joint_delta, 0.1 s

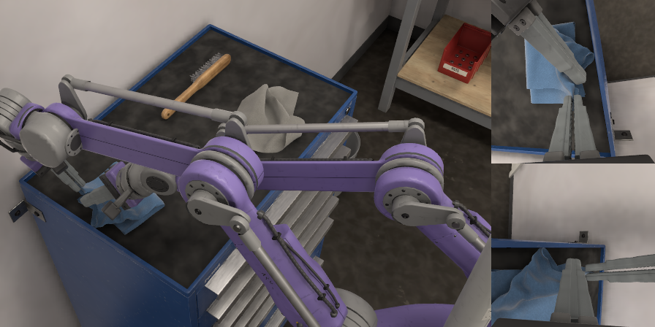R joints -64 48 106 -4 41 106, 356 577 1008, 33 67 -67, 52 47 72, 0. L joints 52 37 99 17 98 -14, 393 597 1020, 8 -29 -95, -61 75 -28, 3. Torso joints 332. Camera -391 416 1974, 63 -13 -77, -18 -98 2

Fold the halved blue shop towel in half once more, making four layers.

R515466488598524377500 L500500500500500500501
